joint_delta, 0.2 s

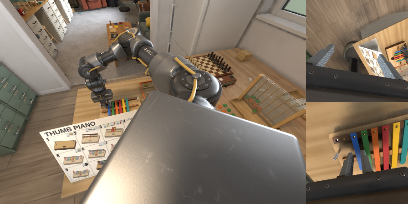R joints 84 43 -106 89 -71 -4 6, 532 -359 861, 0 -1 -100, -78 -63 0, 19. L joints 127 -11 -143 43 -83 67 129, 624 108 1249, 0 0 -100, 0 -100 0, 110. Torso joints 780. Head -66 52. Camera 81 -69 1469, 25 -56 -79, -91 -41 0

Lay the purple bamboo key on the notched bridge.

R513504505510485507507500 L500499499500501501500500 E501500
